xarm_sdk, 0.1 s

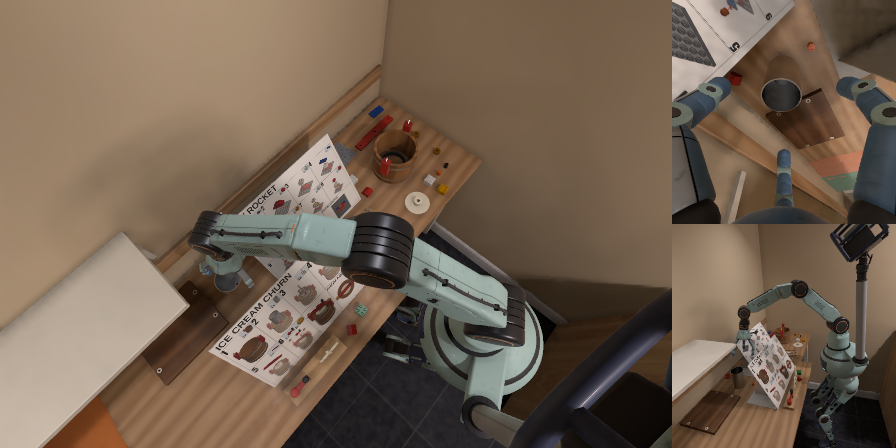R 616 83 1021, 14 7 -99, -9 99 5, 113, tips 0 -65 146, 56 32 147, -56 32 147. Base. Camera 245 181 1861, 16 -34 -93, -94 -34 -4
arm.set_servo_cartesian([615.9, 82.7, 1020.8, 176.8, 8.5, -175.5])
arm.set_gripper_position(677)
arm.move_thumb(0.0, -64.6, 146.4)
arm.move_index(56.0, 32.3, 146.6)
arm.move_middle(-56.0, 32.2, 146.6)
base.move(0.0, 0.0, 0.0)

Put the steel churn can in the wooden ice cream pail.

arm.set_servo_cartesian([646.6, 107.1, 983.7, 177.0, 6.4, -174.5])
arm.set_gripper_position(680)
arm.move_thumb(0.0, -64.3, 146.7)
arm.move_index(56.2, 32.5, 146.6)
arm.move_middle(-56.3, 32.5, 146.6)
base.move(-0.2, -0.1, 0.0)
